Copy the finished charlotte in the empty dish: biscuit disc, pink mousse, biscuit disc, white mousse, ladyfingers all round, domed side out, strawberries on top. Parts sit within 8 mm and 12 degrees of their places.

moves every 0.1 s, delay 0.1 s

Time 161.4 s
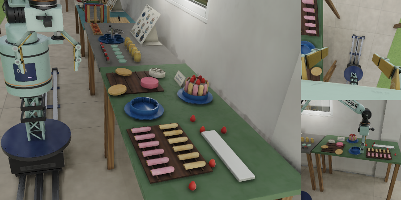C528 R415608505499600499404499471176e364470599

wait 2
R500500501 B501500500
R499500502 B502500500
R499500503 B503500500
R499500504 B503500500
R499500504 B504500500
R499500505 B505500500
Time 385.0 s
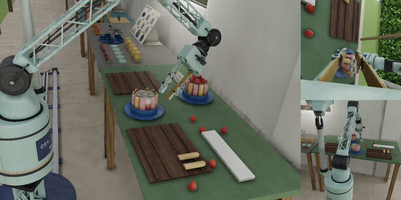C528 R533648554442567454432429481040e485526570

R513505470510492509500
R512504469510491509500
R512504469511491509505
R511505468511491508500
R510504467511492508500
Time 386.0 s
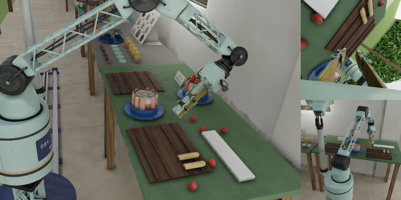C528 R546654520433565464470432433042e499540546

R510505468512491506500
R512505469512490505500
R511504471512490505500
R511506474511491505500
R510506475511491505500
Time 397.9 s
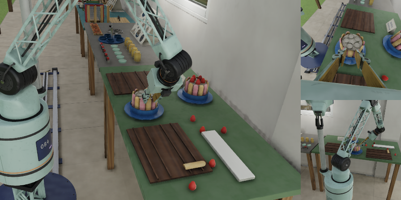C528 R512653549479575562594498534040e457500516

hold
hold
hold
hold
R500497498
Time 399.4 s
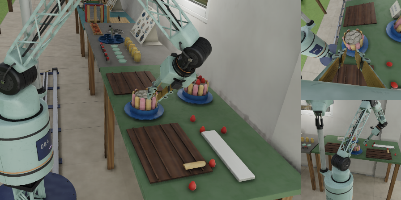C528 R518643537464579549593528523037e460501517

R515503479487506510500
R515504478487506509500
R515505476487506509500
R517506473486507508500
R519506472486507508500
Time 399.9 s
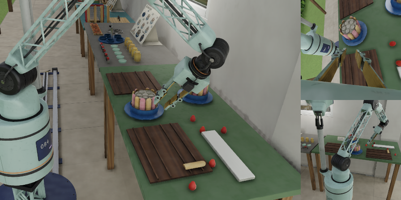C528 R526645525454581536588548503041e470509516

R518505472486507507500
R519506473485507506500
R518505473485508506500
R519507473485508506500
R518508472485507505500
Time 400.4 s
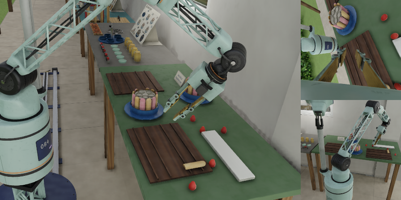C528 R537647510448582522579556476041e480519513

R518508473485507504500
R517508473485508504500
R517509474485508504500
R517510475485508504500
R518511475484507503500
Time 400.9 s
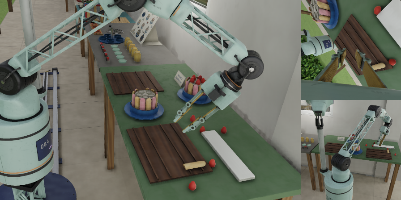C528 R547651495443582509568553449041e490532511

R517511475484507503500
R515509476484508503500
R514509477485507502500
R513508480485507502500
R512507481485507502500
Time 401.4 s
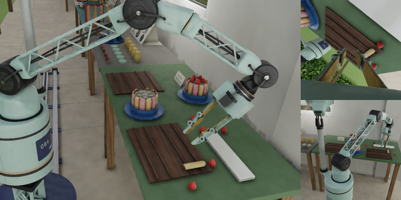C528 R555656482439579497555539426041e499546508

R511508482486506501500
R509507484487505501500
R508507487488505501500
R507508489489505501500
R505507489489505501500
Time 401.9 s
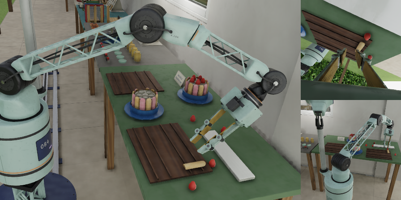C528 R561659473436576487544522413041e505557508

R505506491490504501500
R506505492491503501500
R506505493491503501500
R505505494492503501500
R504509496494502500500
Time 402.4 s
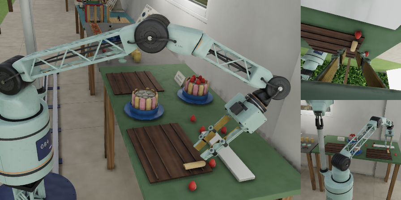C528 R564662468433572480536507407041e510566508

R502511497495502500500
R501512499496501501500
R501512499
R500509500499500500500
R500507500
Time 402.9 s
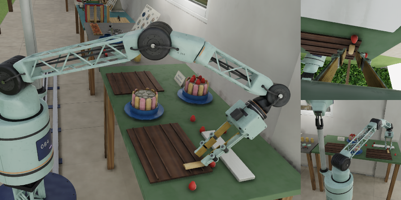C528 R565668466432569477533501406041e513572508

R500506500
R500504499
hold
hold
hold
R500503500
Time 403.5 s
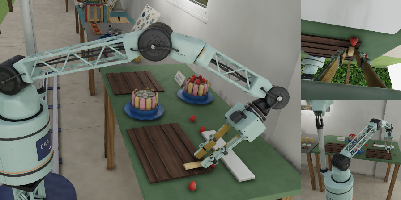C528 R565670466432570477533500406041e513573508

R500505499
R500504499
R499502499
R499501500
R500501500500500500480
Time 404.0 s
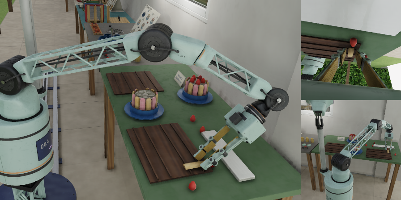C528 R565672466432570477533500406041e513574508

hold
hold
hold
hold
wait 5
R499496500
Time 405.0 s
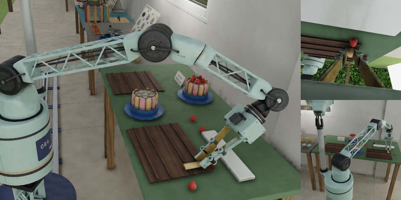C528 R565672466432570477533500406025e513574508

R499491501
R499484502499501499500
R499480502498501499500
R497480505494503498500
R495485509490506497500
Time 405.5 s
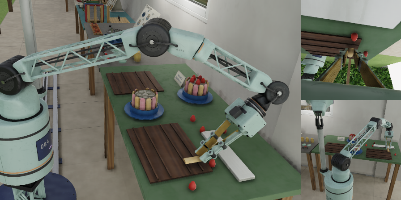C528 R564665467433570476532497405025e511569509

R491488513488507497500
R489489514487507496500
R488489516486507495500
R488488517486508495500
R487488519486508494500
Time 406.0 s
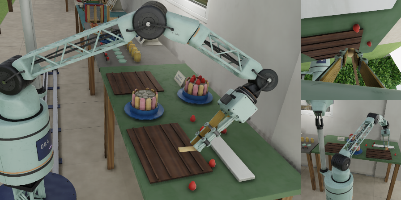C528 R559659474434568467518471406025e507556517

R485489521487507494500
R484488523487506494500
R483487524487507493500
R483486524487507492500
R482486524487506492500
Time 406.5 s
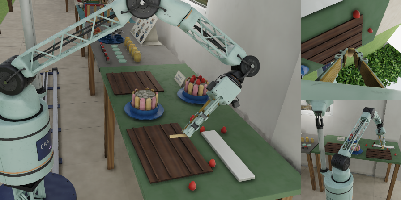C528 R550652486438565456501445416025e499541529

R482488526488506491500
R481488527488506491500
R481489527489506490500
R481490528489505490500
R480489528489505489500
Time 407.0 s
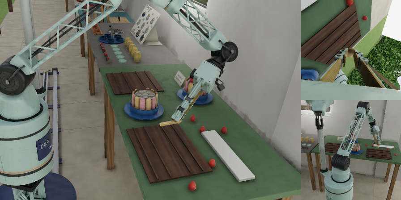C528 R540646500446564446481428434025e488525542

R480489528490505489500
R480489527491505488500
R482490527492505488500
R481491526492505487500
R480491525493504487500
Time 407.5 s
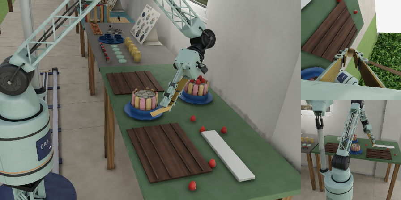C528 R529640514457564436459423451025e475512555

R481492525494504486500
R482493524494505485500
R483493523495505485500
R484493522496505486500
R484494520497505485500
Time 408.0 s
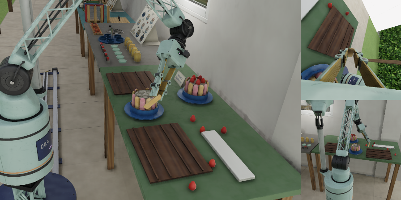C528 R519635527471565430434433465025e460501565

R485495518497505485500
R487495517498505485500
R489495516499505486500
R490495514499505487500
R492496512500505487500
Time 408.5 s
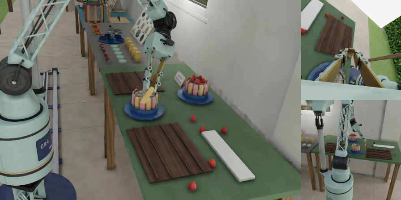C528 R512632537484567427415453475025e446493570

R493497510500505488500
R493497508501506489500
R495498507501505489500
R496499505501505490500
R498499504501505491500
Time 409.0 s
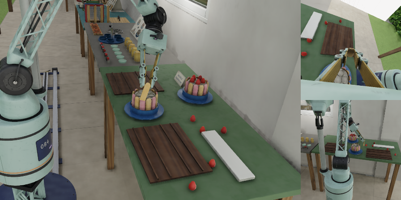C528 R508631542493569428405474484025e437488571

R499498503501504492500
R498498502501504493500
R498499501501503493500
R499500501501503494500
R500499501501503495500
